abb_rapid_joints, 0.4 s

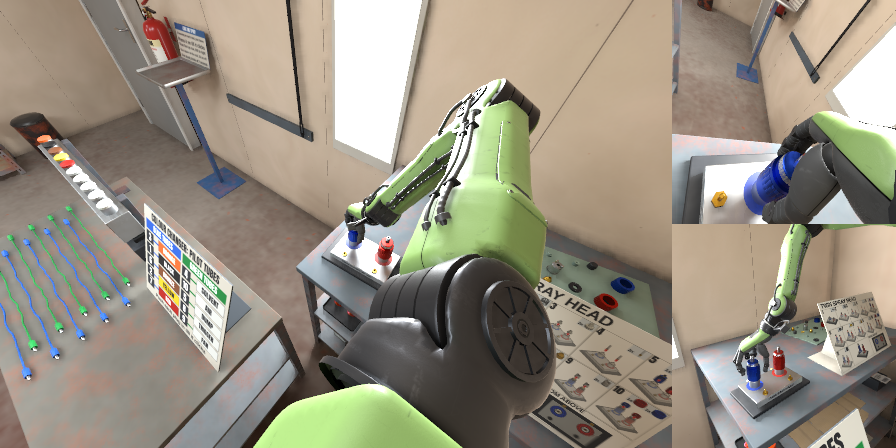R joints -61 101 103 -31 129, 366 -506 937, 0 3 -100, 84 -54 -2, 56, tips 15 11 124, 25 82 126, 6 82 125, -10 42 60. Torso joints 837. Base. Head -52 50. Camera 97 -61 1588, 40 -51 -77, -79 -61 0
MoveAbsJ [-61.2,100.7,103.2,-31.0,129.4], vmax, fine, tool0;
g_MoveTo 56.1;
Set_thumb [15.0,11.0,124.5];
Set_index [24.6,82.0,125.5];
Set_middle [5.8,82.2,125.1];
Set_ring [-9.7,41.5,59.9];
Set_torso [837.0];
Set_base [0.0,0.0,0.0];
Set_head [-52.1,50.0];

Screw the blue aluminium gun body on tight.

MoveAbsJ [-58.8,97.9,102.8,-28.7,121.8], vmax, fine, tool0;
g_MoveTo 57.9;
Set_thumb [15.2,10.0,124.4];
Set_index [23.6,83.2,125.5];
Set_middle [5.7,83.0,125.1];
Set_ring [-9.7,40.6,65.0];
Set_torso [835.0];
